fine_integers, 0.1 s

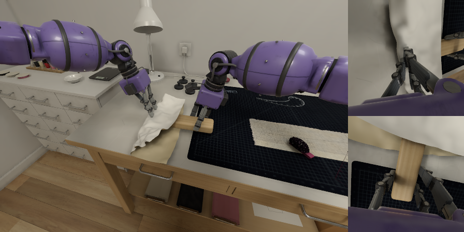R 654 43 43, 0 20 -98, 100 0 0, 59. L 653 251 63, 4 -36 -93, 7 -93 36, 4. Camera 197 23 429, 75 21 -63, 26 -96 0
65353,4325,4342,-21093,-21146,-2152,5928,65256,25101,6312,27687,1065,414,357

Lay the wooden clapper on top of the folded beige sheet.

65361,4348,4302,-21199,-21211,-1993,4569,65263,24469,6034,28455,1067,420,679
